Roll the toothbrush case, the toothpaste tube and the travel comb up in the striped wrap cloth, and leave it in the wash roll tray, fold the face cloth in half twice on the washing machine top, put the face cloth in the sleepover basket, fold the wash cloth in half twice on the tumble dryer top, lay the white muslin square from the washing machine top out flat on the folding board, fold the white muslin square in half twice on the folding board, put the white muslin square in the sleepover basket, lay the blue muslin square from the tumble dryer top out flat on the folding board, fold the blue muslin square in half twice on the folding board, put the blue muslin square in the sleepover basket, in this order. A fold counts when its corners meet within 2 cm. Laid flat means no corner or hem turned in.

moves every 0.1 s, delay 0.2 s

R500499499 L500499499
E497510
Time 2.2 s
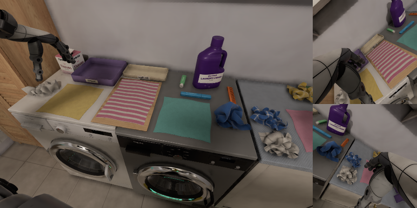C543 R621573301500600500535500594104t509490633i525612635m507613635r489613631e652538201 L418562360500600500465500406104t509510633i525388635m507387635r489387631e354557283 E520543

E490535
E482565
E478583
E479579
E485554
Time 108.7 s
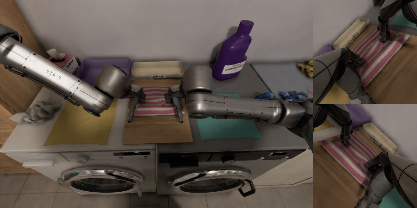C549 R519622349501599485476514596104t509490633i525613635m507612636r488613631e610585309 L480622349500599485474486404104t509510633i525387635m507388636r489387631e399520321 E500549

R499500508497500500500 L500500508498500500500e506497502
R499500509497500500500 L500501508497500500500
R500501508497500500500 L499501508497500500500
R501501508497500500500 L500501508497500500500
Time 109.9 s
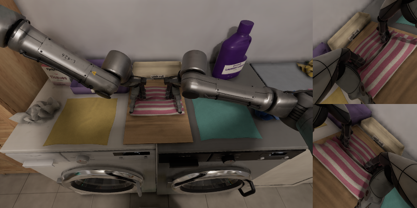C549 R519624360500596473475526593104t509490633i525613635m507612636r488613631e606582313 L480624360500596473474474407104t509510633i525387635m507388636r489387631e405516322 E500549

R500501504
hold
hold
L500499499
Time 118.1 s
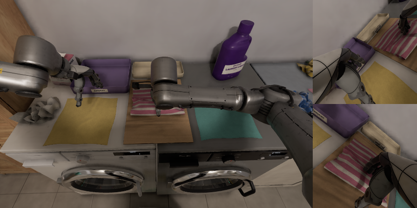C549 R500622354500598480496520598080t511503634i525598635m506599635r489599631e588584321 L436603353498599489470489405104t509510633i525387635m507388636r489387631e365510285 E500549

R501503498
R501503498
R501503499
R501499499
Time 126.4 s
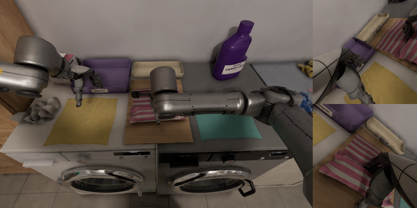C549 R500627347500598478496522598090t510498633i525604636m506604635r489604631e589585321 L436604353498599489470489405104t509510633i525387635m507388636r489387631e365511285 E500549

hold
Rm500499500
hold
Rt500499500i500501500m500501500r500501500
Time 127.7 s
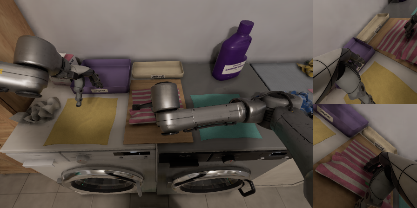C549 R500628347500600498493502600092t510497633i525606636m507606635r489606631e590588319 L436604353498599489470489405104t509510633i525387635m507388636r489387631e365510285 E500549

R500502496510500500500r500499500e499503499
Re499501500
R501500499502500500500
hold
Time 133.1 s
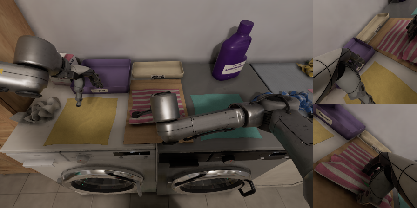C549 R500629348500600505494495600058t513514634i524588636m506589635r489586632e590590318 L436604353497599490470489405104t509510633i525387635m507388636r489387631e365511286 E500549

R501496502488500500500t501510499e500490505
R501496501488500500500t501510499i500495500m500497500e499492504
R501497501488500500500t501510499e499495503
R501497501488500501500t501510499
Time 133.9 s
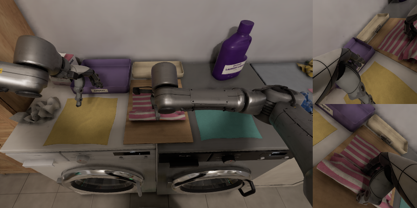C549 R500626348500596471494529596057t513515634i525588635m506588635r489586632e589584321 L436603353497599489470489405104t509510633i525387635m507388636r489387631e365510285 E500549

R501496501489500500500t501510499
R501496501489500500500t500506500i500495500m500496500r500498500
R501496502489500500500t500504500m500496500
R501496502488500500500t499496501i501500500m500499500
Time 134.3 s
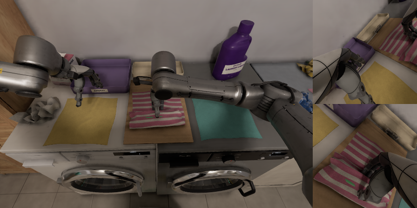C549 R500625348500589455494545589044t514524633i524583635m506585635r489585632e587582322 L436603353497599489470489405104t509510633i525387635m507388636r489387631e365510285 E500549

R501500498504500500500t500498501i500498500m500498500r500496500
Rt500502501i500495500m500495500r500493500
Rt501508500i500491500m500491500r500490500
Rt501505500i500490500m500490500
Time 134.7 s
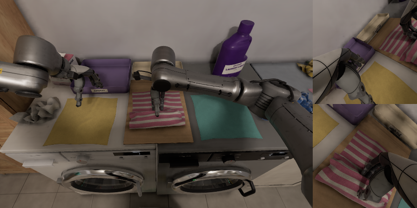C549 R500625348501587451494549587041t514524634i525580635m506582635r489581632e586581323 L436604353498599489470489405104t509510633i525387635m507388636r489387631e366510285 E500549

Rt501504500i500495500m500495500r500494500
Rt500503500i500496500m500495500r500496500
Rt500503499m500499500r500494500
Rt500507498i499495499m500498499r500495500
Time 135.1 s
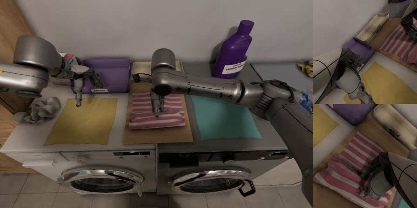C549 R500625348501588452494548588025t515531634i525571635m506572635r489571632e587581323 L436603353498599489470489405104t509510633i525387635m507388636r489387631e365510285 E500549

Rt500499500i500499500m501500500r500500499
R501498500i500501500m500501500r500502500 L504500501t500497501i500504501m500502500r500503500
R501494504501500500500t499493501i500505501m500504501r500506500 L512503506501498500500t500495501m500501500
R503489509504500501500t499497500i500504500m500502500r500504500 L519506511502497500500t500499501m500500499r500500499
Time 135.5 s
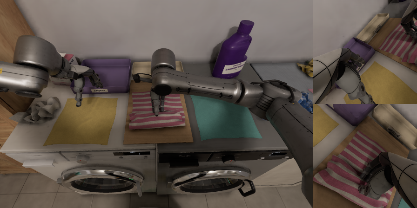C549 R500625348501588452494548588019t516534634i525568635m507570635r489568631e587581323 L436603353498599489470489405104t509510633i525387635m507388636r489387631e365510285 E500549

R506483512508500501500t499494500i500506500m500505500r500507500 L522507514502497500500t500498500i500504500m500503500r500502500
R509481513511500501500t500498500i500502500m500501500r500502500 L522507513502497500500t501497500i500505500m500505500r500505500
R511483513511500500500t499496500i500504500m500504500r500504500 L522507512502496500500t501494500m500505500r500506500
R514488514511499500500t499494500i500506500m500506500r500506500 L522507512503496499500t501493499i500504500m500506500r500505500
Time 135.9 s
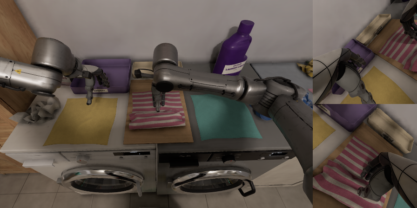C549 R501620353500591459494540591031t515528634i525574635m507575635r489574631e588579323 L443606358498600491474491404099t509507634i525394636m507390635r489390631e370512293 E500549

R518494515510499500500t499491500i500509500m500509500r500509500 L522508513503497499500t501494499i500504500m500505500r500505500e519509524
R521499515509499500500t500499500i500501500m500501500r500501500 L522508513502497500500t500498500i500504500m500505500r500506500
R522500516508499500500t500499500i500501500m500501500r500501500 L522507513502497500500t501497500i500504500m500505500r500505500
R522500516508499500500t500497500i500503500m500502500r500503500 L522506512502497500500t501495500i500504500m500507500r500506500
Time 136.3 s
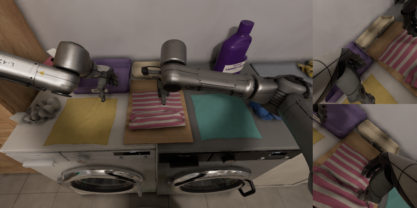C549 R508616360500597474493526596045t514521634i525581636m507582635r489582631e593576322 L452610364499600494479494402083t511498634i525399636m507397635r489398631e377516303 E500549

R521500515509500501500m500504500 L521507512502496500500t501496500i500504500m500505500r500506500
R522500515509500501500t500498500i500501500m500501500r500501500 L521507512503496499500t501496500i500506500m500505500r500505500
R522500515509499500500t500498500i500501500m500501500r500501500 L521507513503497499500t501495500m500505500r500505500
R521500516509499500500 L522508513502497500500t501493500i500506500m500507500r500505500
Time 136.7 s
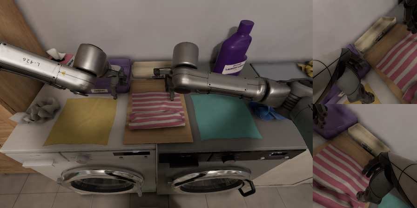C549 R516616368500599486492514599049t513518634i525584636m507584635r489584631e601576319 L461613370499600496484496401073t511494634i525404636m507404635r489405631e385519311 E500549

R521500516509499500500 L522507513502497500500t501496500r500505500e524509518
R518500513507500500500 L519506511502497500500t501496500i500505500m500505500r500505500e521509515
R510499506504500500500 L510502505t501496500i500505500m500504500r500504500e511505508
L502500500t500501500i500500499m500501500e504503503
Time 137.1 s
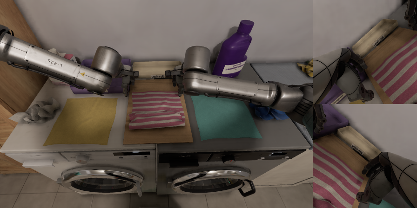C549 R525617375500600498490502600051t513517634i525584636m507584635r489585631e608577314 L470617376500600498489498401060t512487634i525411636m506412635r489411631e393524318 E500549

Lt500494500i500503500m500502500e502500501
Lt500500501i500501500m500501500
Lt500499500
Lt500500499
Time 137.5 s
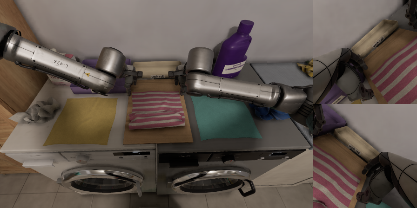C549 R527617376500600500490500600051t513517634i525584636m507584635r489585631e610577313 L471617377500600499490499401053t513484634i525414635m506415635r489414631e396525320 E500549

Lt500499500
R499499499 L500499500
hold
hold
hold
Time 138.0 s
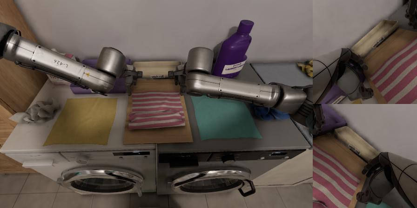C549 R527617376500600500490500600051t513517634i525584636m507584635r489585631e610577313 L471617377500600499490499401052t513483634i525415635m506415635r489414631e396525320 E500549

R498505500500501500500 L503504498
R496510501 L506509497
R496512501501502500500 L507511497501500499500
R496511501 L507511497
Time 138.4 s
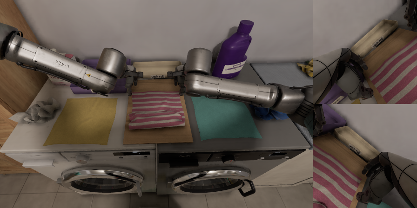C549 R526618377500600500491500600051t513517634i525584636m507584635r489585631e609578313 L472619377500600499490499401052t513483634i525415635m506415635r489414631e396525321 E500549

R496512500500502500500e495506501 L507511497
R496512501e495505501 L507511497
R497512501500501500500e495507500 L506511498
R499512500e496508499 L504511498
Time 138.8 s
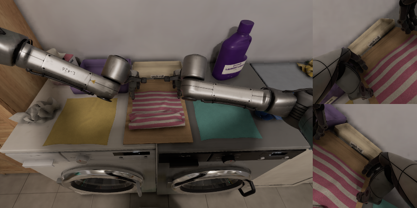C549 R524623378500600500494500600051t513517634i525584636m507584635r489585631e607581313 L475624376500600500490500401052t513483634i525415635m506415635r489414631e398530323 E500549

R499512499e497508498 L502512498
R500511499e498507498 L501511499
R500507499e499504499 L500507499
hold
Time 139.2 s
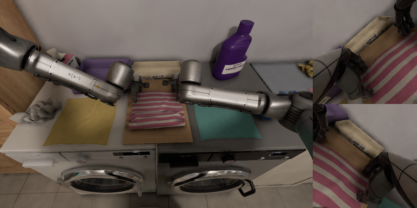C549 R524629378500600500494500600051t513517634i525584636m507584635r489585631e606584313 L477629376500600500489500401052t513483634i525415635m506415635r489414631e400534324 E500549

hold
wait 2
L500500499
R500501499 L500501499
R500503499 L500503499
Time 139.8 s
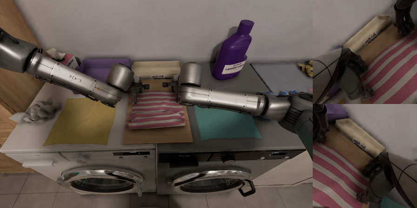C549 R524630378500600500494500600051t513517634i525584636m507584635r489585631e606584312 L477630376501600500490500401052t513483634i525415635m506415635r489414631e400536324 E500549

R500504499 L500503499
R500504499 L500504499
R500504499500501500500m500501500
hold
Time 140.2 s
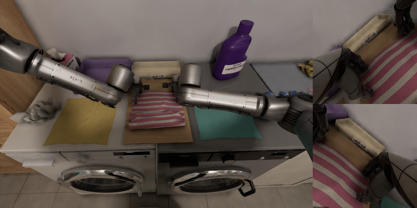C549 R524631379500600501494499600051t513517634i525584636m507584635r489585631e605585313 L477631377501600500490500401052t513483634i525415635m506415635r489414631e400537325 E500549

Ri500501500
Lt500500499
hold
hold
Rt500501500 Lt500499500
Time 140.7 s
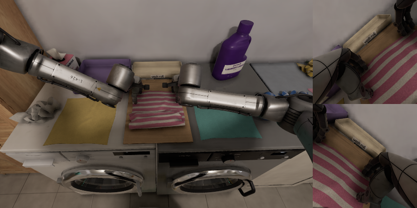C548 R524631379500600501495499600051t513517634i525584635m507584635r489585631e605585313 L477631377500600500490500401052t513484634i525415635m506415635r489414631e400537325 E500549

hold
Rm499501501
hold
Lt500499501
hold
R500504499499500500500t500502500i500499500m500499500r500498500 Lt500498501i500502501m500501501r500502500
R500504498t500504500i500498500r500496500 L499503498t500496500i500502500m500501500r500505500
R500504497t501510499i500495500m500497500r500495500 L499504497t501488498i500506499m500503499r500506500
